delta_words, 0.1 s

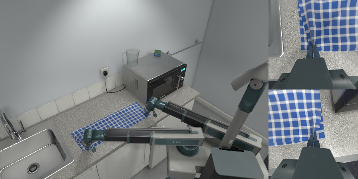R 112 1174 1115, -15 94 32, 91 1 41, 2. L -337 1174 792, -22 94 28, 76 -1 64, 3. Camera 2107, 0 62 78, 100 0 0

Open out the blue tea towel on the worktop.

R right 0 tipaway 0 close 2 L right 0 tipnear 1 tipright 1 open 2
